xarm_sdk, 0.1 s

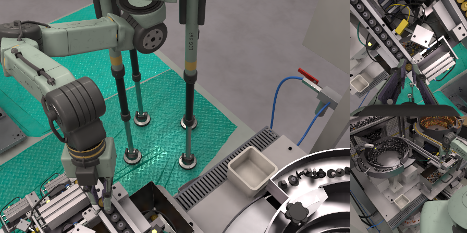R 762 -4 373, 17 2 -98, 12 -99 0, 15. Camera 1038 176 1029, -60 -6 -80, -10 100 0
arm.set_servo_cartesian([761.6, -3.6, 373.0, -180.0, -10.0, 6.6])
arm.set_gripper_position(103)

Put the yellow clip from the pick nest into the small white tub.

arm.set_servo_cartesian([762.6, -3.5, 368.0, -180.0, -10.0, 6.6])
